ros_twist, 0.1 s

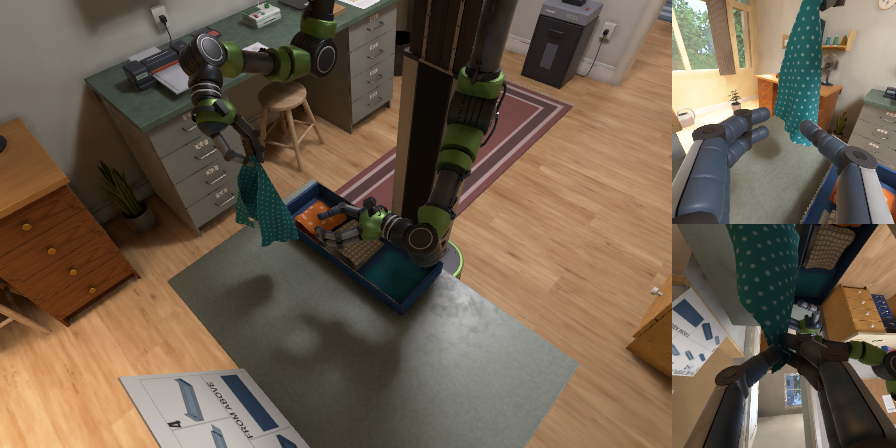R 563 26 390, -17 68 -71, -96 -26 -2, 0, tips 0 -6 146, 12 3 147, -12 4 148. L 502 162 233, 69 -72 -7, -72 -69 -4, 32, tips 0 25 146, 12 -23 147, -12 -24 146. Base. Camera 848 657 950, -39 -51 -77, -74 67 -7

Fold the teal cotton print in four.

right_twist: {linear: {x: 0.015, y: -0.023, z: -0.005}, angular: {x: 0.03, y: 0.05, z: -0.31}}
right_gripper: {position: 0.000}
right_thumb: {thumb_x: 0.000, thumb_y: 0.000, thumb_z: 0.000}
right_index: {index_x: 0.000, index_y: 0.000, index_z: 0.000}
right_middle: {middle_x: 0.000, middle_y: 0.000, middle_z: 0.000}
left_twist: {linear: {x: -0.010, y: -0.001, z: -0.003}, angular: {x: 0.00, y: 0.00, z: 0.00}}
left_gripper: {position: 0.032}
left_thumb: {thumb_x: 0.000, thumb_y: 0.000, thumb_z: 0.000}
left_index: {index_x: 0.000, index_y: 0.000, index_z: 0.000}
left_middle: {middle_x: 0.000, middle_y: 0.000, middle_z: 0.000}
cmd_vel: {linear: {x: 0.000, y: 0.000}, angular: {z: 0.00}}
